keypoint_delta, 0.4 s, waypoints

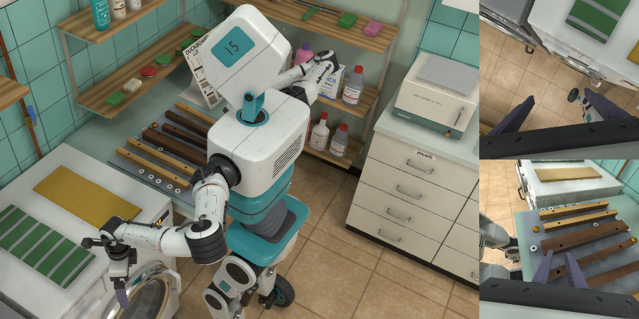R -28 1365 1455, -55 77 -34, -53 0 85, 31. L -278 1307 771, 0 100 -1, -9 1 100, 128. Base. Camera 2254, 3 71 71, 100 -5 0

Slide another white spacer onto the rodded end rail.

R497526427546499470516499457 L500500500 B500500500
